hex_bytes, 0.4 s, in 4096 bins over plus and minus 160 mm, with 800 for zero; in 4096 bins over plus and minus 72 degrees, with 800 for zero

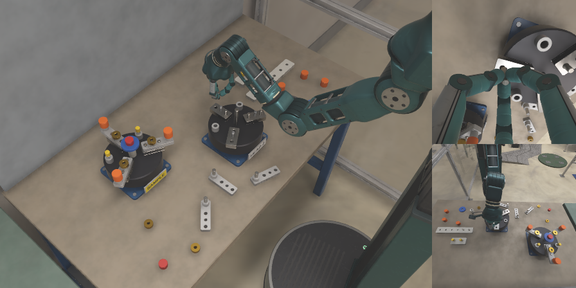R 18 1060 1012, 1 100 0, 59 0 -80, 3, tips 0 -8 152, 10 6 152, -9 5 152. Camera 1221, 1 80 60, 100 -1 0

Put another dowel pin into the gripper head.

76383D8098018057D7E68800800800800800800800800800
